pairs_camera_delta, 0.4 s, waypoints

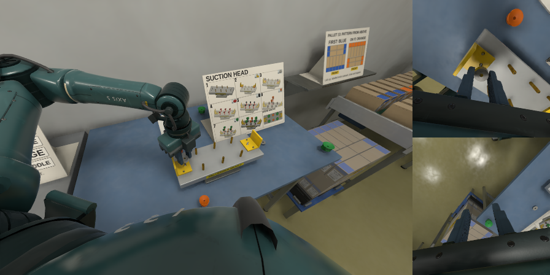R 461 8 252, 0 70 72, -97 -19 18, 40. L -71 65 448, 0 69 72, 68 -53 51, 25. Base. Head 15 46. Camera 1340, 0 -69 -72

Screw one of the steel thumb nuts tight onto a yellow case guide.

R: position x=+0 y=-1 z=+0 rotation rx=-0.1 ry=-0.2 rz=-0.2 | L: position x=-2 y=+8 z=+9 rotation rx=+0.0 ry=-0.3 rz=+0.0 grip=-25 | base forward=+0 left=+0 turn_left=+0.0
